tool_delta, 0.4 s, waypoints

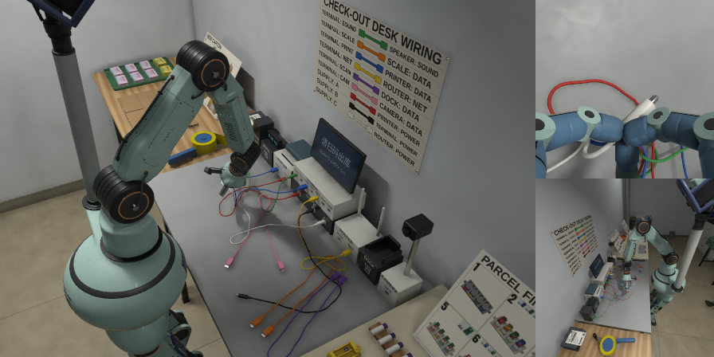R -145 1015 1192, -31 86 41, 43 -26 86, 1, tips 0 -9 133, 7 3 129, -7 6 134. Base. Camera 1112, 0 63 77, 100 0 0

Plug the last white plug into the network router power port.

R445496469485491530499t500505497i498500499m508493494 B500500500
